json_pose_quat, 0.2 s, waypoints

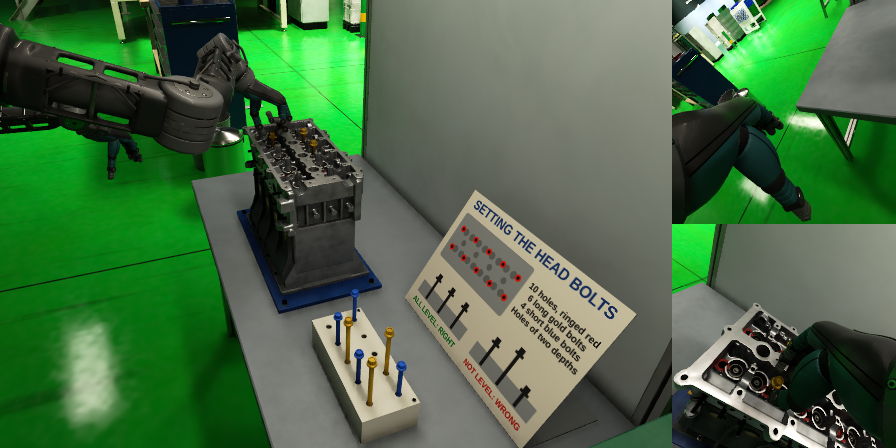R 615 -447 315, 2 0 -100, 64 -77 1, 23, tips 15 28 124, 24 66 125, 6 66 125, -10 40 66. L 576 -4 163, 0 0 -100, -100 0 0, 96, tips 15 12 123, 21 -106 124, 4 -106 125, -13 -107 122. Camera -445 -968 782, 80 26 -54, 31 -95 0
{"right": {"position": [0.615, -0.447, 0.315], "rotation": [0.003, 0.940, 0.340, 0.010], "gripper": 0.023, "thumb": [0.015, 0.028, 0.124], "index": [0.024, 0.066, 0.125], "middle": [0.006, 0.066, 0.125], "ring": [-0.010, 0.040, 0.066]}, "left": {"position": [0.576, -0.004, 0.163], "rotation": [0.000, 0.707, -0.707, 0.000], "gripper": 0.096, "thumb": [0.015, 0.012, 0.123], "index": [0.021, -0.106, 0.124], "middle": [0.004, -0.106, 0.125], "ring": [-0.013, -0.107, 0.122]}}

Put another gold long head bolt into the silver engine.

{"right": {"position": [0.613, -0.448, 0.337], "middle": [0.007, 0.067, 0.126]}}
